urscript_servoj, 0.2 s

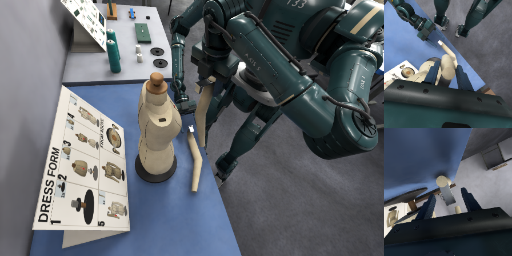R joints 7 43 -65 97 -36 15 -110, 300 -35 58, 30 89 -35, -90 39 21, 62. L joints 81 23 -71 110 98 -105 -81, 347 38 369, -18 -4 -98, -18 98 -1, 40. Torso joints 470. Base. Camera 691 291 704, -48 -39 -78, -76 63 16
servoj([0.1284, 0.7547, -1.1353, 1.6864, -0.6283, 0.2677, -1.9222]) # right
rq_move(111) # right
servoj([1.4125, 0.3959, -1.2393, 1.9149, 1.7135, -1.8382, -1.4218]) # left
rq_move(163) # left
set_torso([0.470])
set_base([0.000, 0.000, 0.0000])

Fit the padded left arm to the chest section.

servoj([0.1223, 0.7459, -1.1285, 1.6710, -0.6281, 0.2770, -1.9305]) # right
servoj([1.4671, 0.3437, -1.3022, 1.8432, 1.7576, -1.7648, -1.3003]) # left
rq_move(186) # left
set_torso([0.474])
set_base([0.000, 0.000, -0.0001])
